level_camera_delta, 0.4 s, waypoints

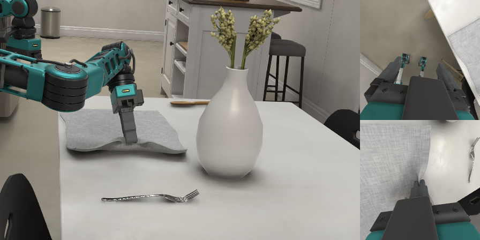R -81 450 1381, 26 88 -40, 19 -45 -87, 4. L -423 403 1707, 0 100 0, 82 0 -57, 94. Camera 1232, 2 27 96, 100 -8 0

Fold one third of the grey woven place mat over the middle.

R495495520475500494496 L500500500
